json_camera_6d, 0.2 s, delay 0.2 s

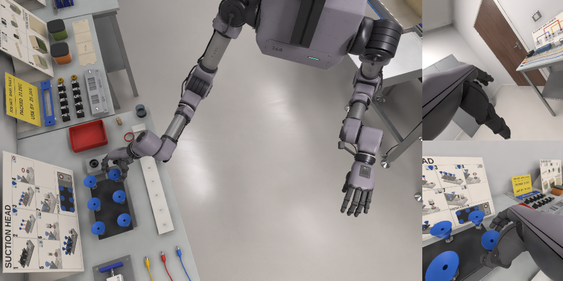R -370 130 1286, -27 83 49, -87 -43 25, 60, tips 15 9 124, 24 84 125, 5 84 125, -11 40 64, -27 38 57. L 456 201 1143, -17 84 51, 28 -45 85, 96, tips 15 12 123, 26 -105 124, 5 -106 125, -16 -106 122, -40 -102 103. Base. Camera 1306, 1 -50 -87
{"right": {"position": [-0.370, 0.130, 1.286], "rotation": [-0.417, 0.354, -0.837, -0.869, -0.426, 0.252], "gripper": 0.060, "thumb": [0.015, 0.009, 0.124], "index": [0.024, 0.084, 0.125], "middle": [0.005, 0.084, 0.125], "ring": [-0.011, 0.040, 0.064], "little": [-0.027, 0.038, 0.057]}, "left": {"position": [0.456, 0.201, 1.143], "rotation": [-0.944, -0.290, 0.155, 0.279, -0.455, 0.846], "gripper": 0.096, "thumb": [0.015, 0.012, 0.123], "index": [0.026, -0.105, 0.124], "middle": [0.005, -0.106, 0.125], "ring": [-0.016, -0.106, 0.122], "little": [-0.040, -0.102, 0.103]}, "base": [0.000, 0.000, 0.000]}

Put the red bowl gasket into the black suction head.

{"right": {"position": [-0.368, 0.122, 1.278], "rotation": [-0.417, 0.355, -0.837, -0.869, -0.426, 0.253], "gripper": 0.060, "thumb": [0.015, 0.009, 0.124], "index": [0.024, 0.085, 0.125], "middle": [0.005, 0.084, 0.125], "ring": [-0.011, 0.040, 0.066], "little": [-0.027, 0.038, 0.059]}, "left": {"position": [0.456, 0.201, 1.143], "rotation": [-0.944, -0.290, 0.155, 0.279, -0.455, 0.846], "gripper": 0.096, "thumb": [0.015, 0.012, 0.123], "index": [0.026, -0.105, 0.124], "middle": [0.005, -0.106, 0.125], "ring": [-0.016, -0.106, 0.122], "little": [-0.040, -0.102, 0.103]}, "base": [0.000, 0.000, 0.000]}
